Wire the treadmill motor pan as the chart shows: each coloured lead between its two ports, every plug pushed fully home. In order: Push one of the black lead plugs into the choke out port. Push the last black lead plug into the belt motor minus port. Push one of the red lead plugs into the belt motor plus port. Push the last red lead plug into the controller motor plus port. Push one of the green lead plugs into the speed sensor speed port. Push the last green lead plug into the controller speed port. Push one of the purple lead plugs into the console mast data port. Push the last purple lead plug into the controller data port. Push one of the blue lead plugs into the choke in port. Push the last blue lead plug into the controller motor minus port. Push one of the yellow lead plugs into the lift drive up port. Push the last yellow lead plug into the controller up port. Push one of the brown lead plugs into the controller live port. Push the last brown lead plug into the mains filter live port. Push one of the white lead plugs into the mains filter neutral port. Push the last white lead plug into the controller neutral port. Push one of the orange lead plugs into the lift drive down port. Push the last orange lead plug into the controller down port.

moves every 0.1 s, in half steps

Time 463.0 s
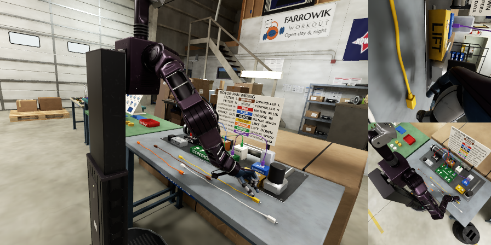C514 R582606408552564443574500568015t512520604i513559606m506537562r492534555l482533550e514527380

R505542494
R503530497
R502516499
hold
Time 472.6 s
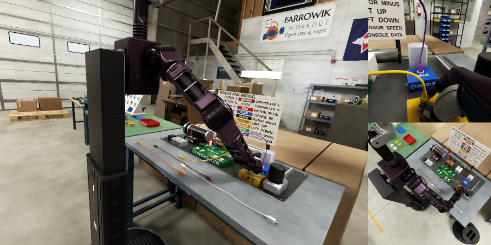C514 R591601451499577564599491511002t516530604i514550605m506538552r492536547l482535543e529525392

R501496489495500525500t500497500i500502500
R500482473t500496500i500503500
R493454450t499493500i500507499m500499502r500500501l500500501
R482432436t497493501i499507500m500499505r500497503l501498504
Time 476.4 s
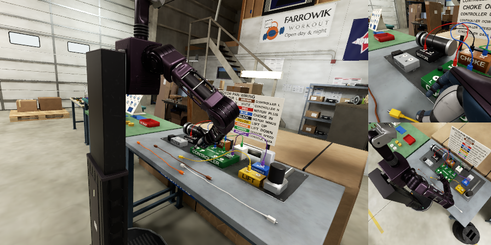C514 R522594488440577523536499593015t512520605i513558605m505537562r492534556l482533550e536524401

R427560527501496504500
R427564529501496504500
R438562524501496502500
R456554514500496500500
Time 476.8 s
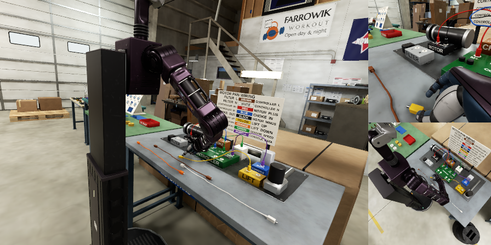C514 R509606493438575522533499595015t512520605i513558605m505537562r492534556l482533550e530535407

R473542506
R487530504
R494516502
hold
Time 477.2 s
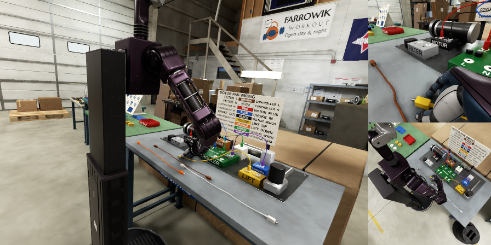C514 R507612493437575522532499595015t514520605i513558605m505537562r492534556l482533550e525540409

hold
hold
R497502503t498506500i499496500
R495502504
Ri500495500
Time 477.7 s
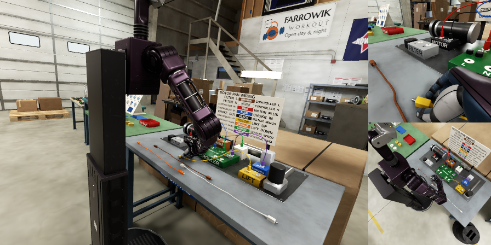C514 R507611494438575522532499595010t514524605i513556605m505537562r492534556l482533550e525540410

Rt498506499i500494500
Rt499506499
Ri500494500
Rt499504500i501494500
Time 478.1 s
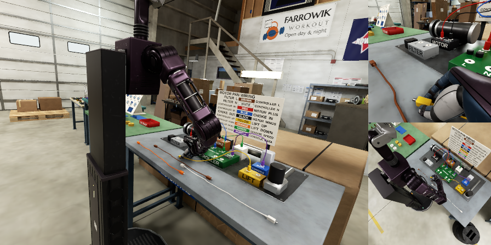C514 R507611494438575522532499595004t513528605i513552606m505537562r492534556l482533550e525540410

Rt499501500i500496499
Rt500507498i501492497m500500499r500500499l500500499
Rt500512495i502487494m500500497r500500497l501500498
Rt501514494i503485494
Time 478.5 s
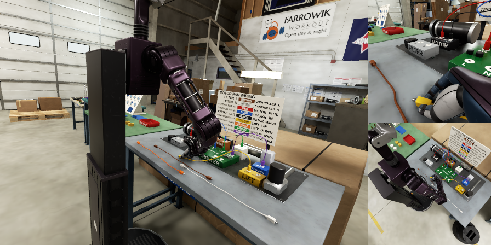C514 R506612494438575522532499595002t514529604i513550605m505537561r492534554l482533549e525540410

Rt501515495m500500497l501500498
R499488498t500514495i502486495m500500497r500500498l501500498
R501460497r500500498
R514432491498496494500t501511496i501488496m500500497r500500498l500500498e566432490
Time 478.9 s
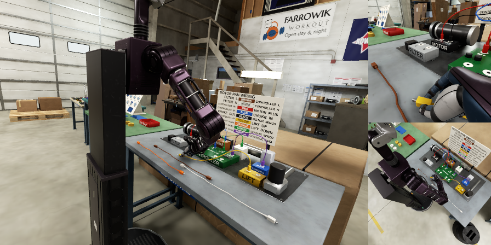C514 R507607493438575522532499595001t513530604i513550605m505537558r492534552l483533547e527537408

R533412484496492487500t501510497i501489497r500500498l500500498e586402492
R552410473493490479500t501511497i502488496m500500498r500500498e576394481
R563416466491490471500t501513496i502486495m500500498r500500498l500500498
R564426463489490466500t502514495m500500498r500501498
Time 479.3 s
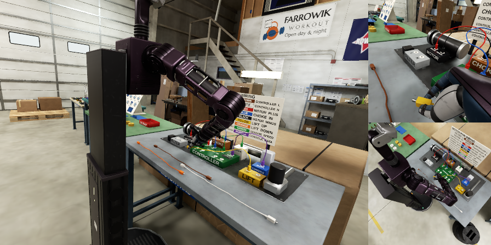C514 R519590487450586514525499597002t513529604i513550606m505537555r492533549l482533545e541518404

R560436464491492463500m500500498l500501499
R555444468491492463500m500501498l500501499
R549450470492492461500r500501499
R547456475492494461500
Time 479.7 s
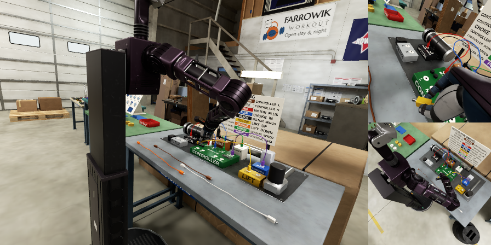C514 R531579480475597506520499598002t513530604i513550606m505538553r492535548l482534543e542509396

R548458479492494463500t501509497i502490496l500501499
R548460485492494463500t501505499i501493498r499501499l500501500
R548462493492494461500t501506498m500499501r499501500
R546466507494494460500m500499502r500500501l500500501
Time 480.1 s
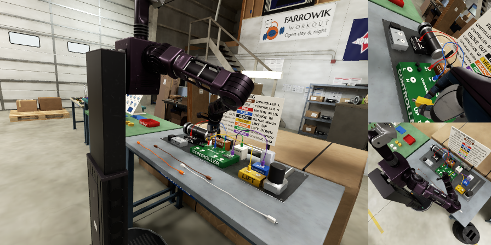C514 R542571477502600500516499599003t513529604i513550606m505538553r491536547l482535543e541503392

R544472520494494460500i501494498
R539482532494494462500
R531492540494496462500
R526504542496496459500
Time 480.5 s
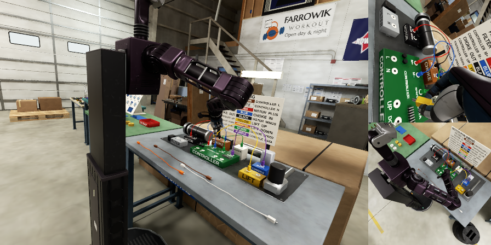C514 R551568483528596497512499599002t514529604i513551606m505537555r492535548l482534544e543506396

R521518540496496459500i501492498
R516532533496496459500t500508498i501491497
R507544521496494459500t501510497i502489496m500500499
R501552510496494459500t501511497i502488496r499501499
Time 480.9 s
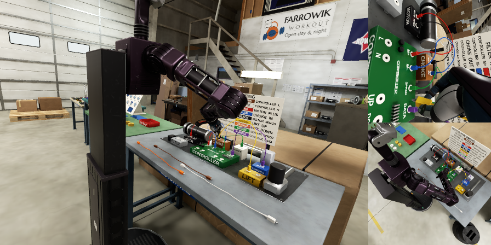C514 R555575488554584496508500600002t513529604i513550605m505537554r492535548l482534544e543516404

R495554504498496459500t501513496i502488496l500501499
R492556502499496463500t501514495i502486495m500501499e476548516
R492560502498496467500
R494560502499496477500t501511496i502488496r500500499
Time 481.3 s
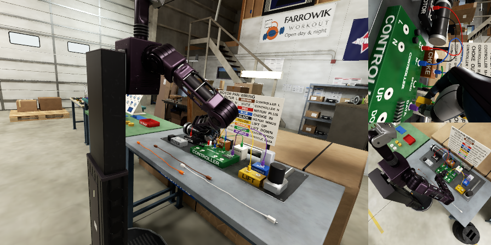C514 R555586489573568496506499600002t513530604i513550605m505538553r491536548l481535543e538526408

R496560499498498488500t501510497i502489497
R497546499t501506498i501493498
R497524499m500499501r500500501l501499501
hold
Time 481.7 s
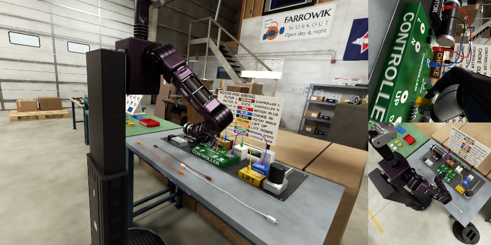C514 R555593489575566496505500600003t514529604i513550606m505538553r491536547l482535543e534531410

Rm500499502
hold
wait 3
R501498502
hold
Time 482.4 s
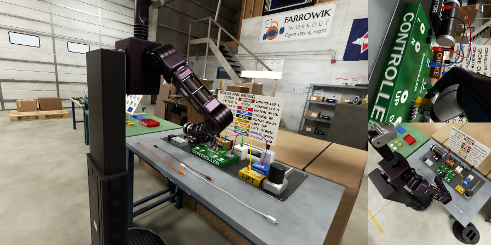C514 R555593489575566496505500600002t514529604i513550606m505537555r491536548l482534544e534531409

Rr500499501l500500501
R498498501
hold
Rt500508498i501492498
R498500501t500509497i501491497m500500499r500501499l500500499
Rm500501499
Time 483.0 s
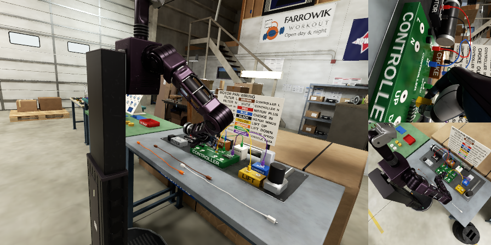C514 R555593488575566496505500600002t513529604i513550606m505537555r491535549l482534544e534531409

hold
Rm500501499r500500499
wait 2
R498504501504500501500
R498508501508500500500
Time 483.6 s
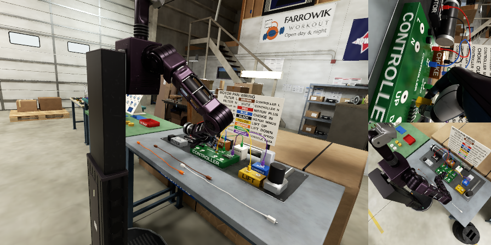C514 R555594488575566498505498600003t513529604i513550606m505538553r491536548l481534544e534531409

R498510501512500498500
R496510501512500498500
R496512501
R496512501
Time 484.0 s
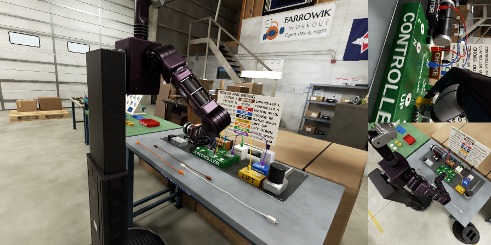C514 R555596489575566502505491599003t513529604i513550606m505538553r491536548l481534544e532533408

R498512501
R498512501
R498510501
R498508501
